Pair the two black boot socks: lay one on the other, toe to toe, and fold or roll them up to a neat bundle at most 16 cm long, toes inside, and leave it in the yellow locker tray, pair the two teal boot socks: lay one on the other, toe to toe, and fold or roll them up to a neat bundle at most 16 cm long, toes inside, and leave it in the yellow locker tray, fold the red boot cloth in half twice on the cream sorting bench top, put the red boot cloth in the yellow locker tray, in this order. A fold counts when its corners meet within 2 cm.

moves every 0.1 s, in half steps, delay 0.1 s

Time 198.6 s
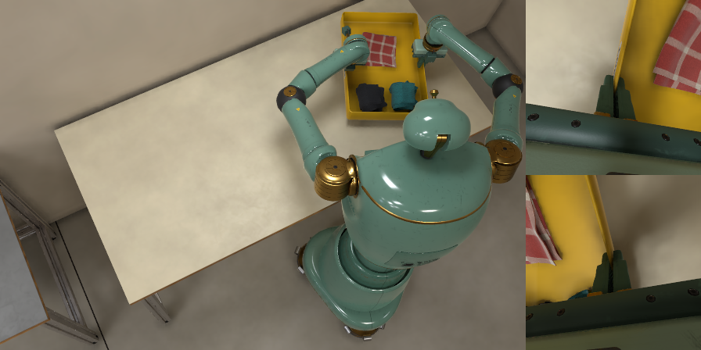C567 R661948550498600500600502503003e709897496 L591949549498594534600501503003e536896480

R530520551503494499500 L529518534503494499500
R516536530 L517536520
R507546513 L506548506
R501544503 L501544498
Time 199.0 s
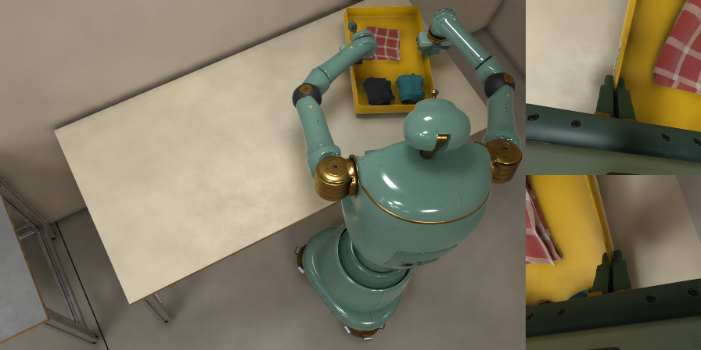C567 R666954560498600501600502507003e703898498 L596955556497594534600501507003e549897483

R501532498500500500515 L501534498502500501515
R501516498 L501516498
hold
hold
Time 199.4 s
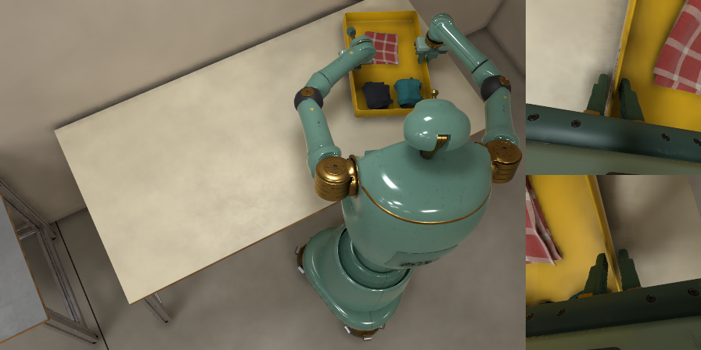C567 R666960560498600501600502507018e701901497 L596961556497594535600501507018e550901482

R501498498500500500518 L501502498500500500518
L501500498
R501492498 L501492498
R499460497 L498460499
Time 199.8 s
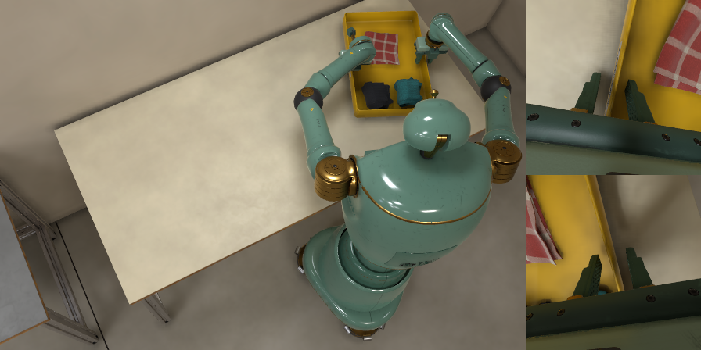C567 R666960560498600501600502507036e701901497 L596961556497594535600501507036e550901482

R499426497 L498426499498500499500
R502412492 L500410494496500499500
R507416485 L498416485492500500500
R510428476 L497426476485500500500
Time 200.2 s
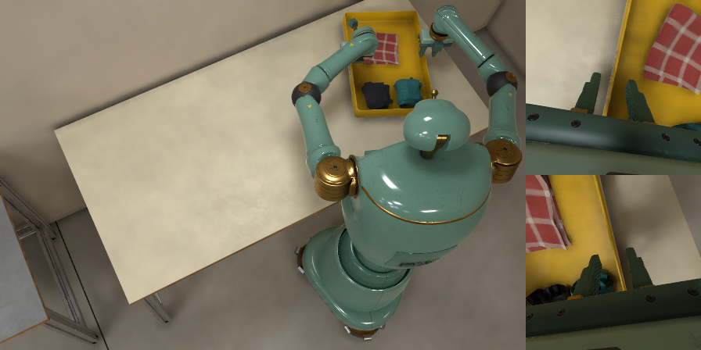C567 R666945559498600501600502507036e704896498 L596946555497594533600500507036e548896484

R514438469 L494436465480500498500
R520448458 L492448451475500499500e488458505
R522454450 L491456443469500499500
R524460445 L492460439467500498500
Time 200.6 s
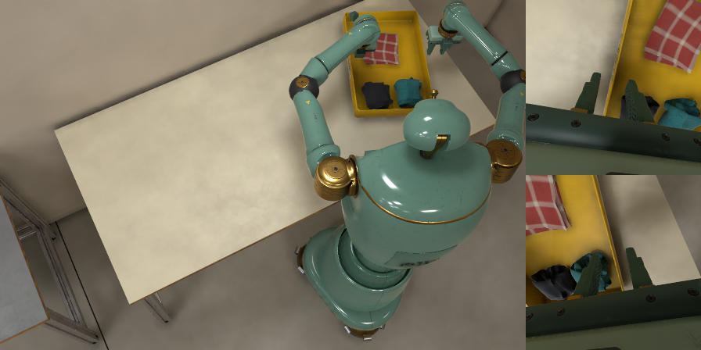C567 R669933552498600502600502507036e712890497 L594934547498598519600501507036e546887485

R523464446 L493464443467500498500
R515478465 L494478465477500499500
L498492487
hold
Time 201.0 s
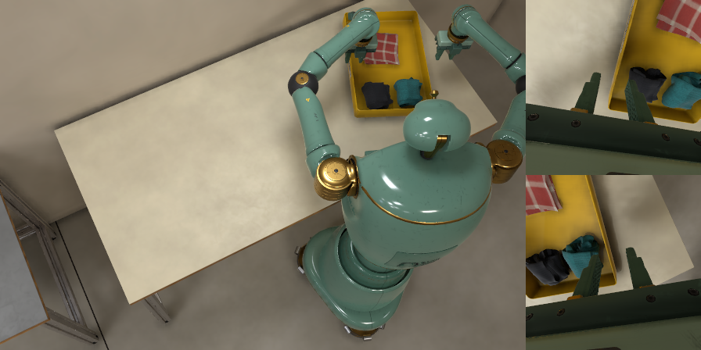C567 R673927543498600502600502507036e722886492 L593928538500600501600500506036e544881485

R501500498
hold
hold
hold
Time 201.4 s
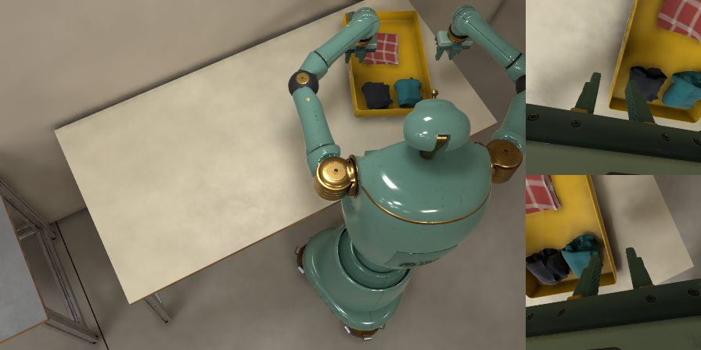C567 R673927543498600501600502507036e722886492 L593928538499600500600501506036e544881485

hold
L503498499
hold
hold
hold
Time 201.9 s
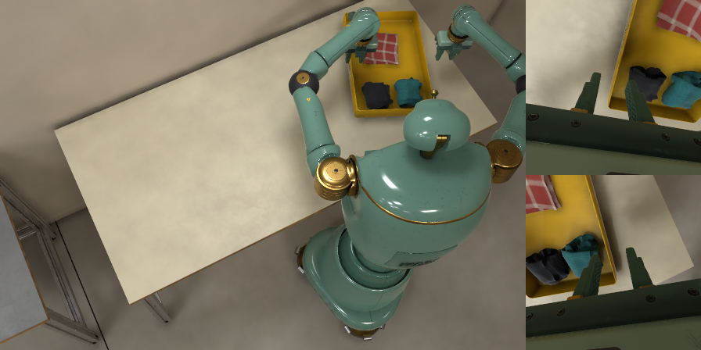C567 R673927543498600501600502507036e722886492 L594928538499600500600501506036e545881485

hold
hold
hold
hold
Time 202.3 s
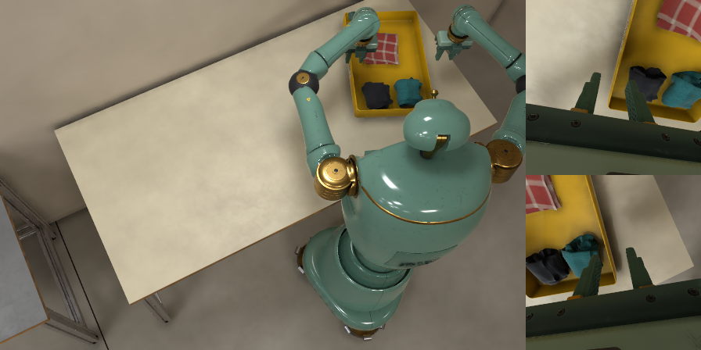C567 R673927543498600501600502507036e722886492 L594928538499600500600501506036e545881485

hold
hold
hold
hold
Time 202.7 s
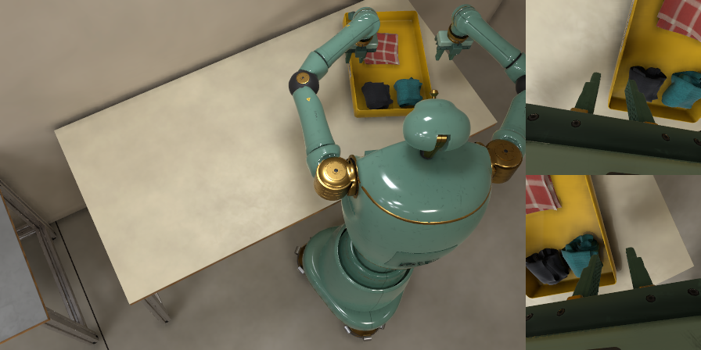C567 R673927543498600501600502507036e722886492 L594928538499600500600501506036e545881485

done
